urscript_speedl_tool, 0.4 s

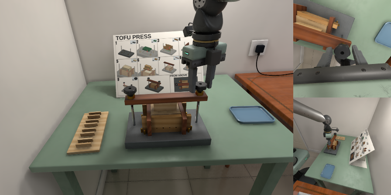R 147 227 444, 0 100 0, 92 0 40, 50. Base. Camera 1156, -3 50 87, 100 6 0

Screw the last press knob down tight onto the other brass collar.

speedl(in_tool([0.000, 0.000, 0.000, 0.00, 0.00, -2.02]), a=5)
rq_move(140)
set_base([0.000, 0.000, 0.000])
